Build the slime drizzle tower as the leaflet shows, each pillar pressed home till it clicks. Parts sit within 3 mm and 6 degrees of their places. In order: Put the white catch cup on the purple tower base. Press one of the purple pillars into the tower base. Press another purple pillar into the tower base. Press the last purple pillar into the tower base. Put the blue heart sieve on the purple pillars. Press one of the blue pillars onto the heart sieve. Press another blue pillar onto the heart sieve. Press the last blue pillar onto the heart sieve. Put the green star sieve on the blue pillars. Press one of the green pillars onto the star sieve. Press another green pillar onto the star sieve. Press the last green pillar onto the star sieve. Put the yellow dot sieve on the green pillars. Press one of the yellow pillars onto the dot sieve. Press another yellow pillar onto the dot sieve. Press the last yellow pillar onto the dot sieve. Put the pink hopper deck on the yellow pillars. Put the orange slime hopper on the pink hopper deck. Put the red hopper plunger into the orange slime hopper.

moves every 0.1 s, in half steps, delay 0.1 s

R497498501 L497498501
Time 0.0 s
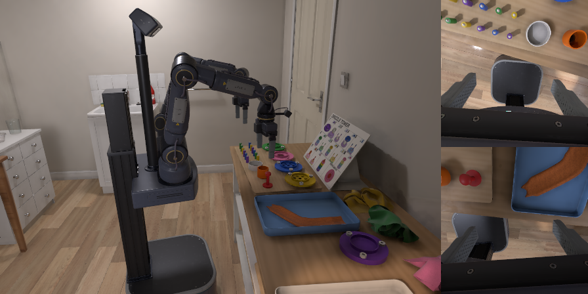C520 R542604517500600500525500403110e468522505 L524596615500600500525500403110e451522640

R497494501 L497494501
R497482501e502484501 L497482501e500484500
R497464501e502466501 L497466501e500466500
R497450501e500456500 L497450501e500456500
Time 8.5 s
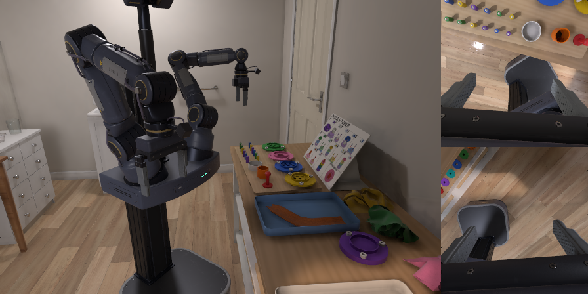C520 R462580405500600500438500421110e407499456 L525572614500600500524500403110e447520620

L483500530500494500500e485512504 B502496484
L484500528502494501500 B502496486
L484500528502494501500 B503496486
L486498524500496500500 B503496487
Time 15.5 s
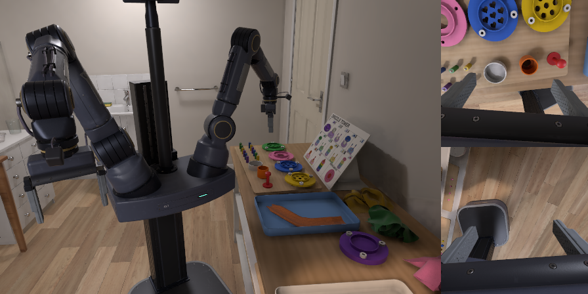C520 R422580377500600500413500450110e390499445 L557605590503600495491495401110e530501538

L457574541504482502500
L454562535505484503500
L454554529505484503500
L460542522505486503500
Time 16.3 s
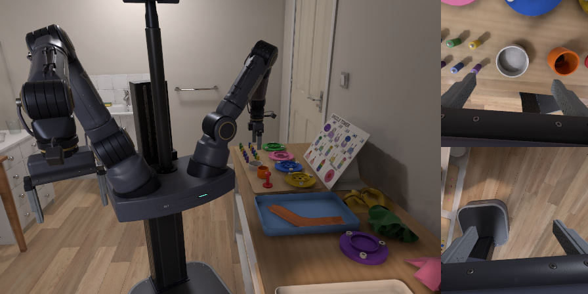C520 R422580378500600500413500450110e390499445 L543627602500600499510499400110e543512548

hold
hold
L499522502500500500486
L499544502
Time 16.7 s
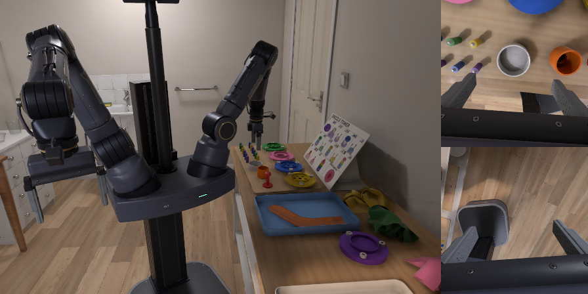C520 R422580377500600500413500450110e390499445 L543627601500600500510500400110e543512549

L499560502
L499562502
L498562499
L498558499
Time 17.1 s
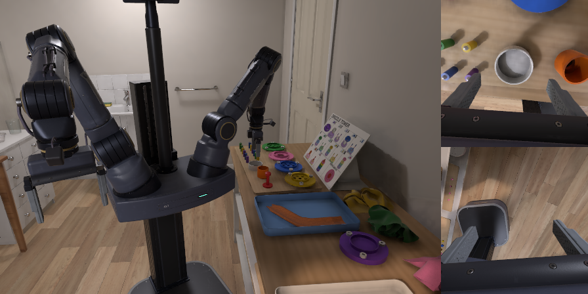C520 R422580378500600500413500450110e390499445 L543638602500600500510500400096e548518554

L498554499
L500548500
L500544500500498500500
L500538500
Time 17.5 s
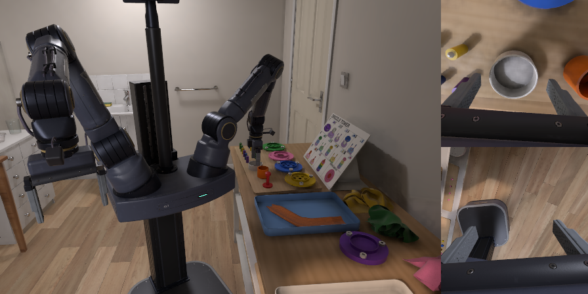C520 R422580378500600500413500450110e390499445 L542651601500600500510500401096e552527561

L500524500
hold
hold
L500498500500500500460
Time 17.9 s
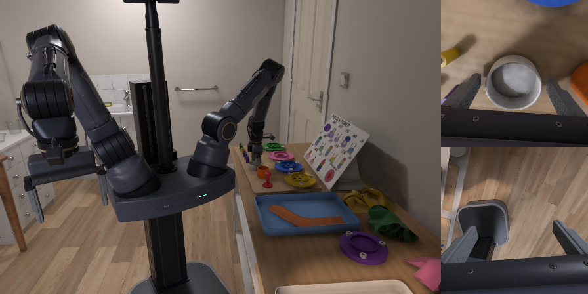C520 R422580378500600500413500450110e390499445 L543655602500600500511500401096e553530563

L500500500500500500460
L500500500500500500460
hold
L497498501500500500460
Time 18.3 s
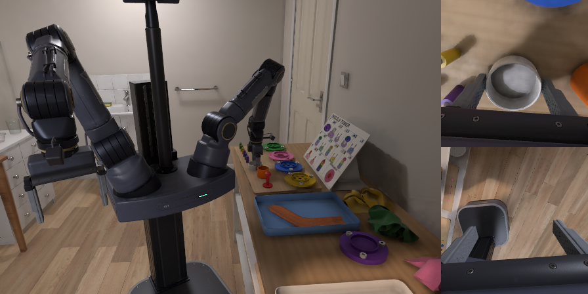C520 R422580378500600500413500450110e390499445 L543655602500600500511500401075e553530563

L497498501500500500490
L498494499500500500490
L499466497500500500490
L501434494
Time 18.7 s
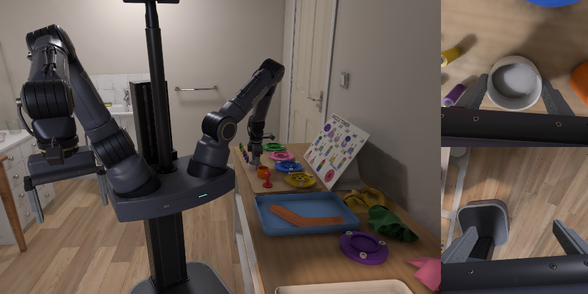C520 R422580378500600500413500450110e390499445 L543653601499600500511500401075e552528561

L512418472
L525420445
L535440419
L541462404
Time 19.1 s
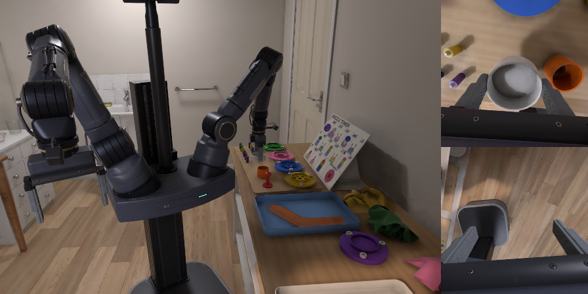C520 R422580377500600500413500450110e390499445 L547637591500600500511500401075e546514547

L543476396
L544480397
L543484396498500499500
L544488393
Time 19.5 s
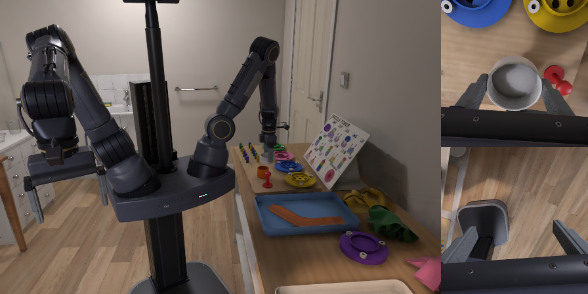C520 R422580377500600500413500450110e390499445 L557633569500600500511500401075e540506536

L545494391
L547498392
L548500394
L550502395e512502453
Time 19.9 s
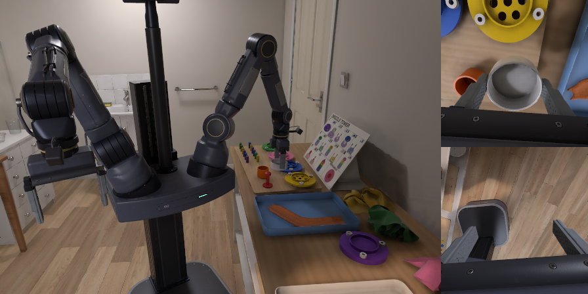C520 R422580377500600500413500450110e390499445 L566632547499600500511500401075e537504528

L551506393
L551512393
L551512393
L547508396
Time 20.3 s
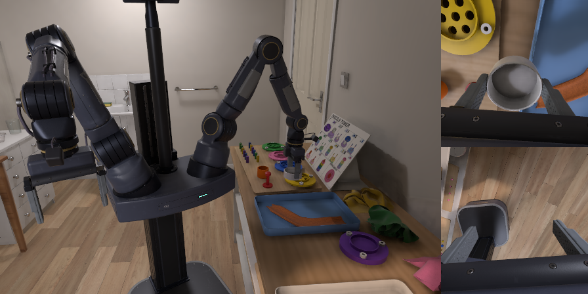C520 R422580377500600500413500450110e390499445 L577635524499600500511500401075e543507515

L546508398
L548510394
L548512394
L548512394
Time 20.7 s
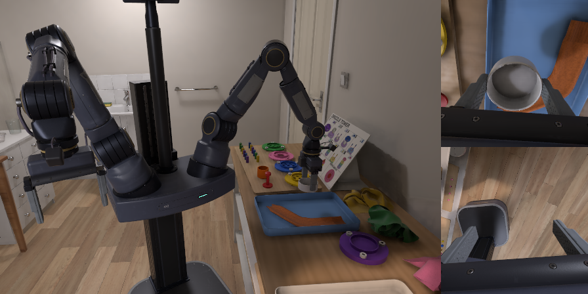C520 R422580377500600500413500450110e390499445 L587637502499600500511500401075e546512501

L545514395
L546514393
L546512398
L547512396
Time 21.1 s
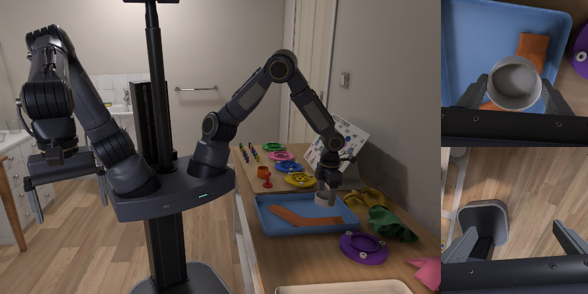C520 R422580377500600500413500450110e390499446 L597640479499600500511500401075e549520487

L545512395
L546512393
L544510397
L543512399e510568445
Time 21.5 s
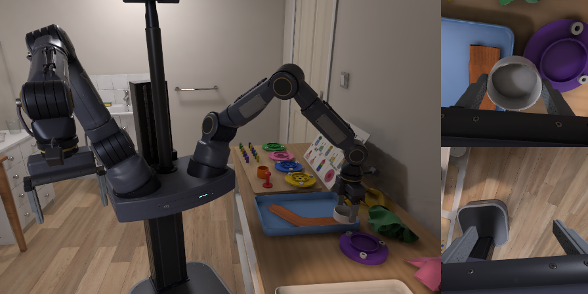C520 R422580377500600500413500450110e390499446 L607643457499600500511500401075e551532475

L536518418
L525524441
L514516471
L504504491
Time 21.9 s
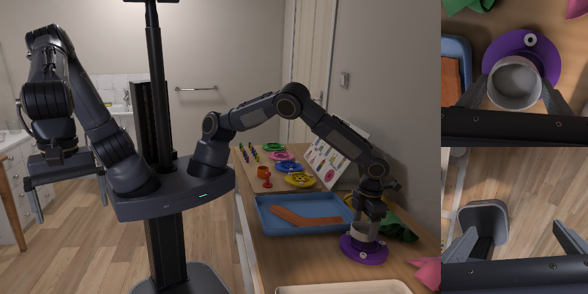C520 R422580377500600500413500450110e390498446 L613647443500600500511500401075e553543468

hold
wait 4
L499496502
hold
hold
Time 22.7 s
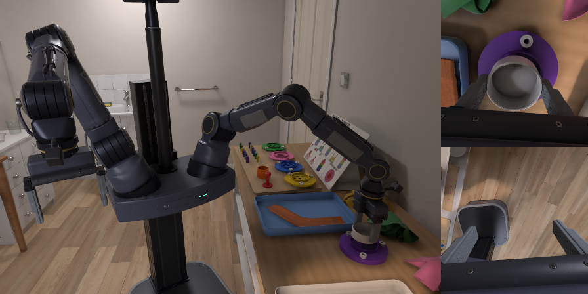C520 R422580377500600500413500450110e390498446 L613647443500600500511500401075e553543469

hold
L498500495
L496502489
L495502491
L497500496
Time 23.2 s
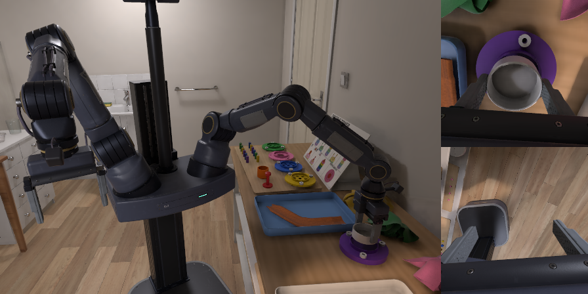C520 R422580377500600500413500450110e390498446 L612647442500600500511500401075e553544468

hold
hold
L499508502
L501518503
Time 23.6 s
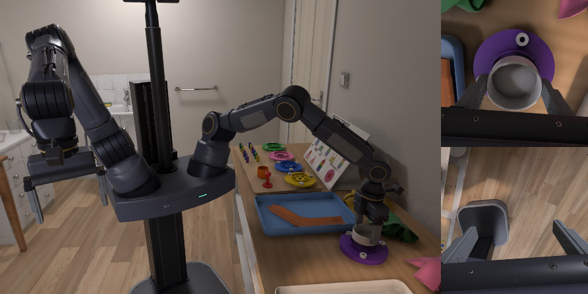C520 R422580377500600500413500450110e390498446 L612647441500600500511500401075e553544468

L501522503
L501518503
L501516503
L501512503
